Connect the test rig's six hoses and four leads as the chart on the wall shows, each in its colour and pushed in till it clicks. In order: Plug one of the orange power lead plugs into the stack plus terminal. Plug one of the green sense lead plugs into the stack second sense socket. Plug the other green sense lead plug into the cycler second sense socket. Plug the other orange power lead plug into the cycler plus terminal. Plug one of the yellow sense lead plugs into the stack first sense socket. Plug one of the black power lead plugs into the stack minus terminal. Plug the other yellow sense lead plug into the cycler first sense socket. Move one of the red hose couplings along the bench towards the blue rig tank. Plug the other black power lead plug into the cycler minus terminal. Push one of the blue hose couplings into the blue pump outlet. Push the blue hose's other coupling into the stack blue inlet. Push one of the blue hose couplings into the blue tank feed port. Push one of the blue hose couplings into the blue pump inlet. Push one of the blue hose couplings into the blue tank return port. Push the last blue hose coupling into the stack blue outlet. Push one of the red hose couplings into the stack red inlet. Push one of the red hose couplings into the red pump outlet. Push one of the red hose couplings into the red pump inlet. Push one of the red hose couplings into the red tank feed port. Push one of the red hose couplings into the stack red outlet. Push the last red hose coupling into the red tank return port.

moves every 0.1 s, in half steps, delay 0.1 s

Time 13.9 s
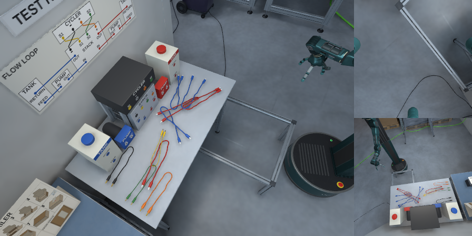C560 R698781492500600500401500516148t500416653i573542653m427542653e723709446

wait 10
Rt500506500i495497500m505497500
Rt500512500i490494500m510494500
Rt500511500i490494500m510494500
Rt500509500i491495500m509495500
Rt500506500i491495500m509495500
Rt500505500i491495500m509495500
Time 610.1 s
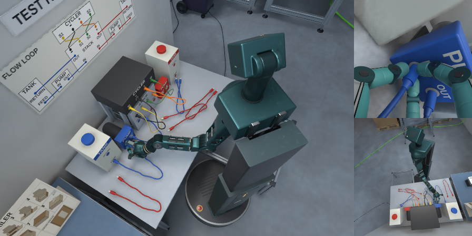C560 R407797375419541542523456587015t500484650i513507650m486508651e523766361

Rm500500499
R503500499i502501500
R516490491t500499500
R532478482
R546466474
R551462472t500501500m502499499
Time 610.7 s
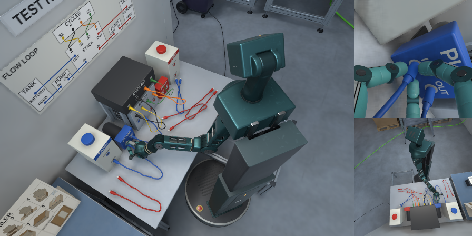C560 R409795373419541542523456587019t500482650i515509650m484509651e526767360

R543466476t500499501i502501501m499501500
R532474482t500497502i503502502m497502501
R517486489t500496502m496502502
Ri503502501
R500500500t500498501m498501501
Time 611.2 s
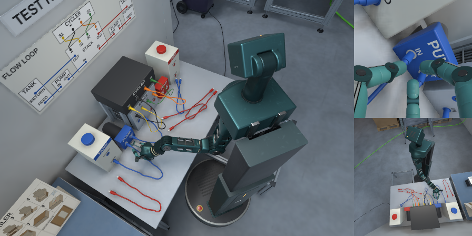C560 R419788367419541542523456587023t500480651i517510652m483510651e535768359

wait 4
R499498502
hold
hold
hold
R515482493487500495500
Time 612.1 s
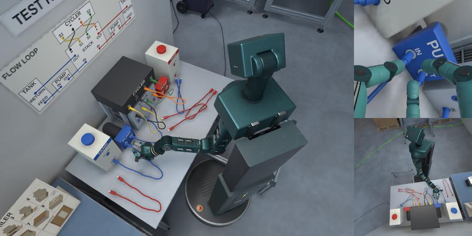C560 R419787367419541542523456587027t500478652i519511652m481511652e535768359

R529460485471496491500t500503500i498499500m502499500
R541432481457492488500t500503499i497498499m504498499
R549412482450488490500t500512494i485491492m516491492
R548396490453484495500t500501500i498499500m502499500
R540390500459480502500t500506498i492496497m508495496
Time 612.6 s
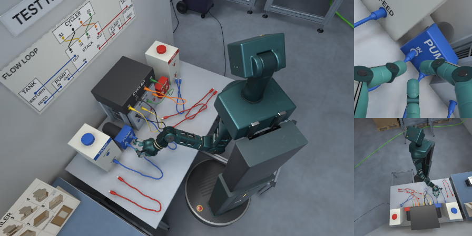C560 R427775364421556525516479597017t500483651i515508650m486508651e535768361

R530386511466478511500t500495503i506503504m494504504
R522384521473478516500t500503499i497498499m504498499
R517384530478478519500t500496502i505503503m494504503
R514388537481478523500
R519394547483482523500
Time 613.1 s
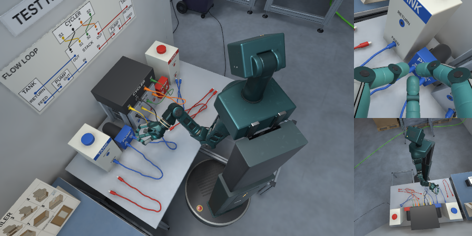C560 R435746366414551493497509600011t500485651i512507650m489506650e525766369

R527402559484486520500
R537416573487494517500
R545430587491502514500
R552450594493510508500
R557466600497516503500
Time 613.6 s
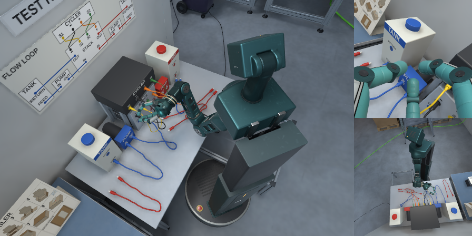C560 R443722382408534480486519597019t500482652i515509652m484509652e519760386

R559478601498522499500
R558484603499528497500
R558490603498532495500
R560496601496536492500
R560502601495540490500
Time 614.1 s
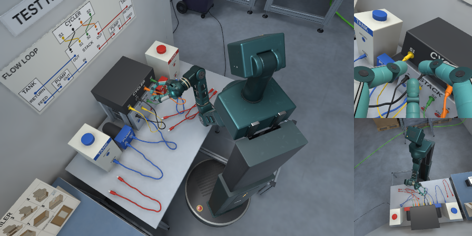C560 R458716409406534498506522597019t500482652i515509652m484509652e527757398

R559508601494544487500
R557512600490548486500
R556516597488550485500
R554524597488550485500
R552534596487550482500
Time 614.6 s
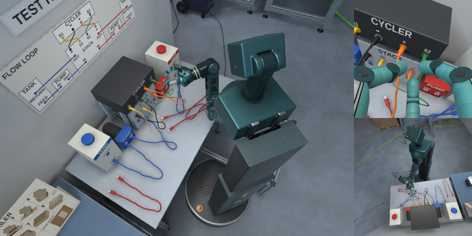C560 R474718436417546531546525585020t500482652i516509652m484509652e536755405

R549546593486548480500
R544556589485548477500
R538570582484544475500
R532580576483540472500
R524588567481534472500
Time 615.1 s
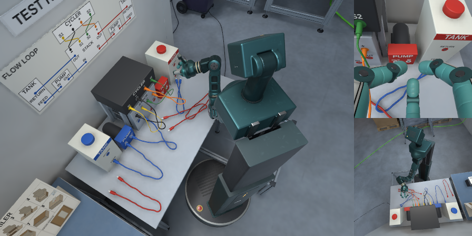C560 R487732461445565553581523555020t500482652i516509652m484509652e538755406

R518594560481530470500
R512600549481526470500
R505602538484520468500
R497604526487514467500
R487604517488508468500
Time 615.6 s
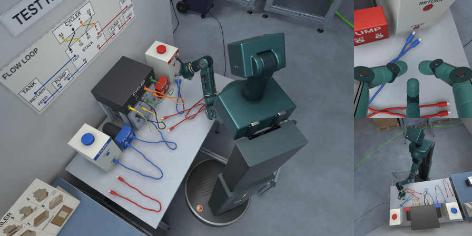C560 R493757476479584550596506529020t500482652i516509652m484509652e534755405

R483602506491502467500
R479594499493498467500
R481576495495498475500
R487554495497498484500
R493528497499498491500
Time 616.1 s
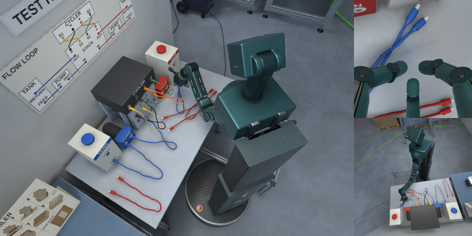C560 R490782478506590543595481526020t500482652i516509652m484509652e527755403

hold
hold
hold
R491514507500496500500
R481530516500494500500
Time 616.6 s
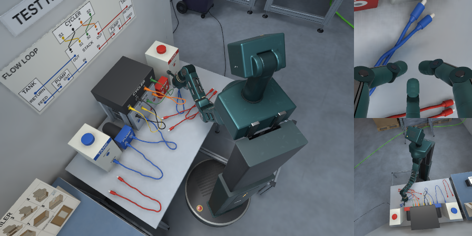C560 R489786478509590543594478527020t500482652i516509652m484509652e526755402

R475540523499492502500
R474544524499492502500
R480544518502492501500
R488540510
R495536502
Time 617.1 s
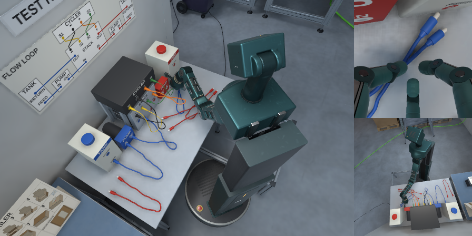C560 R483796483506590543592478533020t500482652i516509652m484509652e524753405

R498530499499500502500
hold
R500504500t500502500i498499500m502499500
R501502498t500504500i496498500m503498500
R500502496t500504500
